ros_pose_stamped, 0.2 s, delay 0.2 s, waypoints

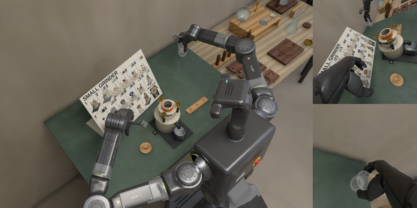R 700 -409 889, 0 0 -100, 90 -44 1, 52, tips 15 12 124, 24 80 126, 6 79 125, -10 40 60, -21 40 55. L 409 220 1002, 0 0 -100, -71 71 0, 66, tips 15 -6 125, 24 -87 125, 6 -87 126, -10 -40 66, -21 -39 60. Base. Camera -160 529 2078, 44 -37 -82, -65 -76 -1
right_pose: {position: {x: 0.6999, y: -0.4088, z: 0.8890}, orientation: {x: 0.849, y: 0.529, z: 0.000, w: 0.003}}
right_gripper: {position: 0.0523}
right_thumb: {thumb_x: 0.0147, thumb_y: 0.0124, thumb_z: 0.1244}
right_index: {index_x: 0.0241, index_y: 0.0802, index_z: 0.1257}
right_middle: {middle_x: 0.0061, middle_y: 0.0791, middle_z: 0.1254}
right_ring: {ring_x: -0.0098, ring_y: 0.0399, ring_z: 0.0604}
right_little: {little_x: -0.0212, little_y: 0.0396, little_z: 0.0550}
left_pose: {position: {x: 0.4089, y: 0.2203, z: 1.0021}, orientation: {x: 0.382, y: -0.924, z: -0.001, w: 0.000}}
left_gripper: {position: 0.0658}
left_thumb: {thumb_x: 0.0149, thumb_y: -0.0062, thumb_z: 0.1245}
left_index: {index_x: 0.0239, index_y: -0.0872, index_z: 0.1254}
left_middle: {middle_x: 0.0059, middle_y: -0.0869, middle_z: 0.1256}
left_ring: {ring_x: -0.0099, ring_y: -0.0403, ring_z: 0.0660}
left_little: {little_x: -0.0214, little_y: -0.0393, little_z: 0.0596}
base: {forward: 0.0000, left: 0.0000, turn_left: 0.000}

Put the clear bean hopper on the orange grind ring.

right_pose: {position: {x: 0.6676, y: -0.3674, z: 0.9108}, orientation: {x: 0.849, y: 0.529, z: 0.000, w: 0.002}}
right_gripper: {position: 0.0373}
right_thumb: {thumb_x: 0.0157, thumb_y: 0.0247, thumb_z: 0.1231}
right_index: {index_x: 0.0230, index_y: 0.0732, index_z: 0.1247}
right_middle: {middle_x: 0.0060, middle_y: 0.0728, middle_z: 0.1242}
right_ring: {ring_x: -0.0099, ring_y: 0.0410, ring_z: 0.0580}
right_little: {little_x: -0.0212, little_y: 0.0406, little_z: 0.0535}
left_pose: {position: {x: 0.4085, y: 0.2205, z: 1.0023}, orientation: {x: 0.380, y: -0.925, z: -0.001, w: 0.000}}
left_gripper: {position: 0.0662}
left_thumb: {thumb_x: 0.0145, thumb_y: -0.0056, thumb_z: 0.1245}
left_index: {index_x: 0.0239, index_y: -0.0877, index_z: 0.1254}
left_middle: {middle_x: 0.0058, middle_y: -0.0870, middle_z: 0.1256}
left_ring: {ring_x: -0.0099, ring_y: -0.0404, ring_z: 0.0658}
left_little: {little_x: -0.0209, little_y: -0.0393, little_z: 0.0590}
base: {forward: -0.0002, left: -0.0001, turn_left: 0.000}
